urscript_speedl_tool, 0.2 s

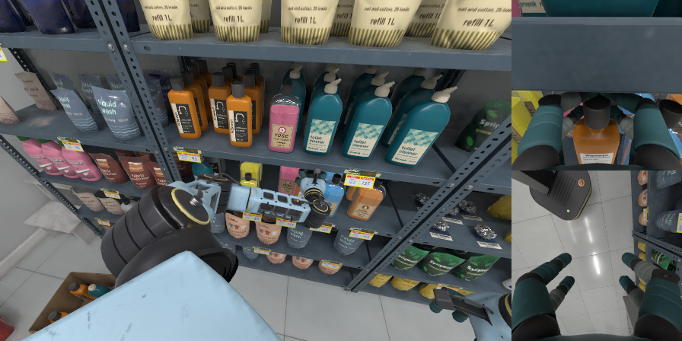R 349 446 52, 0 100 0, 38 0 92, 65, tips 19 -41 131, 19 41 131, -19 41 131, -19 -41 131. L 212 512 551, 16 15 98, 99 0 -16, 0, tips 19 10 126, 19 -4 124, -19 -24 131, -19 24 131. Camera 1486, 0 67 74, 100 0 0

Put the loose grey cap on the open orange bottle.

speedl(in_tool([0.000, 0.000, 0.000, 0.00, 0.00, 0.00]), a=5) # right
rq_move(104) # right
set_thumb([0.000, 0.000, 0.000]) # right
set_index([0.000, 0.000, 0.000]) # right
set_middle([0.000, 0.000, 0.000]) # right
set_ring([0.000, 0.000, 0.000]) # right
speedl(in_tool([-0.040, -0.001, 0.008, 0.00, 0.00, 0.00]), a=5) # left
rq_move(255) # left
set_thumb([0.000, 0.000, 0.000]) # left
set_index([0.000, 0.000, 0.000]) # left
set_middle([0.000, 0.000, 0.000]) # left
set_ring([0.000, 0.000, 0.000]) # left
